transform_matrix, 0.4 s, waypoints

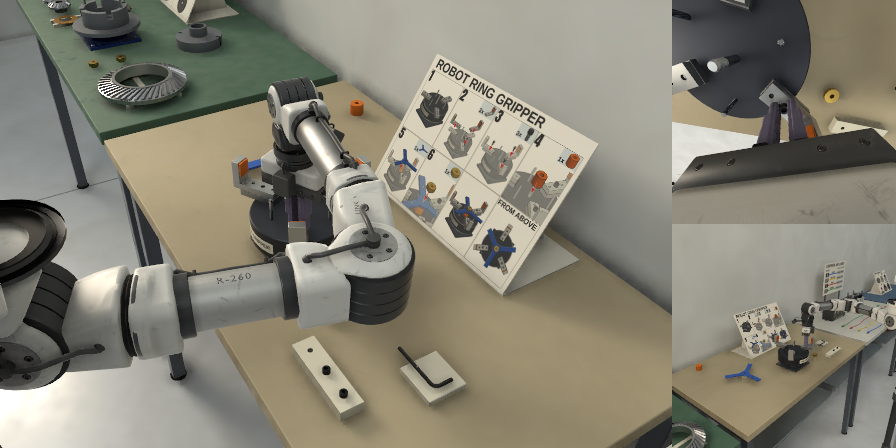R 674 238 127, 1 0 -100, 45 -89 1, 12. Base. Camera 276 -556 796, 41 68 -61, 86 -51 1
matrix: 0.893 0.449 0.008 0.674 0.449 -0.893 -0.004 0.238 0.006 0.007 -1.000 0.127; gripper: 0.012
base: 0.000 0.000 0.000

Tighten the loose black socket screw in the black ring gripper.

matrix: 0.864 -0.504 0.004 0.674 -0.504 -0.864 -0.002 0.238 0.005 -0.001 -1.000 0.127; gripper: 0.000
